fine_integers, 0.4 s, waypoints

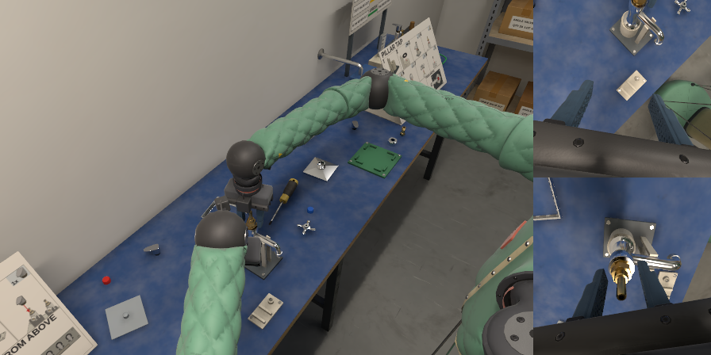R 701 132 163, 0 0 -100, -95 -32 0, 39. L 602 296 254, 23 -35 -91, -84 -54 0, 70. Base. Camera 232 652 965, 45 -57 -68, -80 -60 -3
70097,13249,16334,25550,-18254,-42,3887,60236,29565,25369,25294,-13807,5593,7007,0,0,0

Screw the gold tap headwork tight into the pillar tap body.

70116,13222,16297,25532,-18244,-32,3170,60237,29542,25374,25293,-13805,5591,7007,1,0,0
